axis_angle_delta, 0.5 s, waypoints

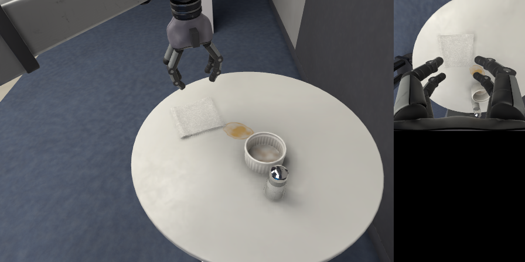R 579 651 133, 0 0 -100, 96 29 0, 59, tips 18 -38 146, 18 37 147, -18 37 147, -18 -37 147. Camera 629 147 492, -9 67 -74, 99 2 -10

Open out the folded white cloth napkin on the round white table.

position: 0.0 0.0 -6.8; gripper: 5.9; thumb: 0.0 0.0 0.1; index: 0.0 0.0 0.0; middle: 0.0 0.0 0.0; ring: 0.0 0.0 0.0
